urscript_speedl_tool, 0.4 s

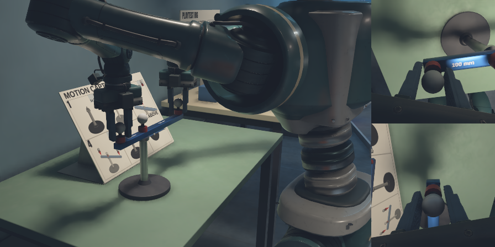R -23 310 1179, 0 100 0, 96 0 -26, 34. L -165 310 915, 0 100 0, 76 0 65, 34. Base. Camera 507, 0 29 96, 100 0 0

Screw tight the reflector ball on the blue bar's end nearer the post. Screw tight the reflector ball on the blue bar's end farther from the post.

speedl(in_tool([-0.001, 0.000, 0.000, 0.01, 0.00, -2.24]), a=5) # right
rq_move(177) # right
speedl(in_tool([0.000, -0.003, 0.001, -0.01, -0.01, -2.23]), a=5) # left
rq_move(176) # left
set_base([0.000, 0.000, 0.000])
